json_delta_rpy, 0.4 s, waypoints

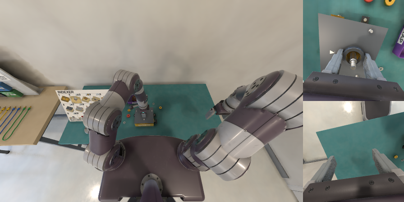R 267 -393 305, 0 0 -100, 0 100 0, 94. L 397 62 93, 1 1 -100, 100 3 1, 54. Base. Head 0 57. Camera 13 -2 873, 54 0 -84, 0 -100 0

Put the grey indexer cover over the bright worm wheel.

{"right": {"position": {"x": -0.1, "y": 0.0, "z": 0.0}}, "left": {"position": {"x": -0.9, "y": 0.0, "z": -6.6}, "rotation": {"roll": 0.0, "pitch": 0.1, "yaw": 0.0}, "grip": 0.48}, "base": {"forward": 0.1, "left": -0.2, "turn_left": 0.0}}
